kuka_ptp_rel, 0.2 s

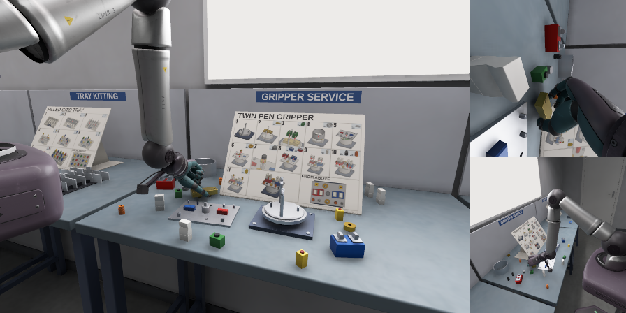R joints -2 58 9 115 -3 -48 -68, 572 84 22, 60 -38 -70, 53 85 0, 26, tips 15 19 124, 15 75 125, 6 43 74, -10 41 66, -21 39 60. Torso joints 785. Base. Camera 35 -445 311, 78 58 -23, 60 -80 1

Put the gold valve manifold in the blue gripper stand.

PTP_REL {A1 -0.04, A2 0.19, A3 -0.03, A4 -0.12, A5 -0.01, A6 -0.06, A7 -0.01}
GRIP(25.8)
